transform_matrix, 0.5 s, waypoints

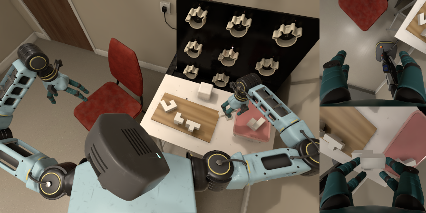R 383 -417 201, -1 1 -100, 18 -98 -1, 48, tips 19 -31 131, 19 33 131, -19 24 130, -19 -23 130. L 399 290 411, 0 0 -100, 0 -100 0, 112, tips 19 66 131, 19 -66 131, -19 -66 131, -19 66 131. Base. Camera -26 -112 1020, 49 5 -87, -4 -100 -8
right matrix: 0.983 0.184 -0.010 0.383 0.184 -0.983 0.009 -0.417 -0.008 -0.011 -1.000 0.201; gripper: 0.048; thumb: 0.019 -0.031 0.131; index: 0.019 0.033 0.131; middle: -0.019 0.024 0.130; ring: -0.019 -0.023 0.130
left matrix: 1.000 0.001 -0.002 0.399 0.001 -1.000 -0.001 0.290 -0.002 0.001 -1.000 0.411; gripper: 0.112; thumb: 0.019 0.066 0.131; index: 0.019 -0.066 0.131; middle: -0.019 -0.066 0.131; ring: -0.019 0.066 0.131
base: 0.000 0.000 0.000

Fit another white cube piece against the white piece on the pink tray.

right matrix: 0.794 -0.608 -0.018 0.379 -0.608 -0.794 0.011 -0.510 -0.020 0.002 -1.000 0.207; gripper: 0.033; thumb: 0.019 -0.025 0.130; index: 0.019 0.021 0.129; middle: -0.019 0.023 0.130; ring: -0.019 -0.022 0.130
left matrix: 1.000 0.001 -0.001 0.399 0.001 -1.000 -0.001 0.290 -0.001 0.001 -1.000 0.411
